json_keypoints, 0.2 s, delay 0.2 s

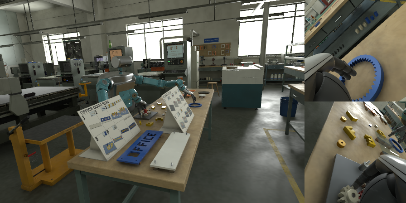R 464 -128 33, -6 0 -100, 21 98 -1, 21, tips 15 20 124, 15 67 126, 6 45 65. L 697 361 45, 0 0 -100, -95 -33 0, 93, tips 15 6 124, 21 -100 125, 4 -103 125. Base. Camera 1495 -1387 518, -57 79 -23, 82 58 -6
{"right": {"points": [471.3, -128.5, 153.1, 460.1, -148.3, 33.5, 468.9, -107.9, 33.1], "thumb": [15.1, 19.5, 124.2], "index": [15.1, 67.4, 125.7], "middle": [6.5, 44.6, 65.4]}, "left": {"points": [696.8, 360.3, 165.3, 643.3, 342.2, 45.3, 749.8, 378.9, 45.2], "thumb": [15.4, 6.3, 124.0], "index": [21.1, -99.6, 125.4], "middle": [4.1, -102.9, 125.3]}, "base": [0.0, 0.0, 0.000]}

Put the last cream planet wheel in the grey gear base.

{"right": {"points": [471.4, -129.0, 167.6, 459.7, -151.2, 48.0, 469.4, -106.4, 47.5], "thumb": [15.0, 16.2, 124.3], "index": [15.1, 70.4, 125.8]}, "left": {"points": [699.0, 360.5, 137.3, 664.5, 348.8, 17.3, 733.4, 372.5, 17.2], "thumb": [15.4, -16.1, 124.7], "index": [21.1, -80.4, 125.8], "middle": [4.1, -82.4, 125.3]}, "base": [0.1, 0.0, 0.000]}
